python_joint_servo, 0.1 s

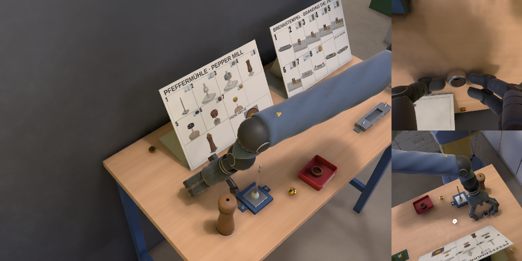R joints 114 38 -117 119 -57 -16 80, 794 -126 9, 49 13 -86, -1 99 15, 44, tips 0 -34 158, 15 33 161, -15 33 160. Torso joints 531. Base. Camera 237 337 1034, 53 -43 -73, -63 -77 -1
arm.servo_j([1.998, 0.666, -2.049, 2.083, -0.996, -0.287, 1.389])
arm.gripper.move(0.044)
arm.move_thumb(0.000, -0.034, 0.158)
arm.move_index(0.015, 0.033, 0.161)
arm.move_middle(-0.015, 0.033, 0.160)
torso.move(0.531)
base.move(0.000, 0.000, 0.000)

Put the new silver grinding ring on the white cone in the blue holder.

arm.servo_j([1.992, 0.667, -2.050, 2.081, -0.991, -0.288, 1.385])
arm.gripper.move(0.047)
arm.move_thumb(0.000, -0.036, 0.159)
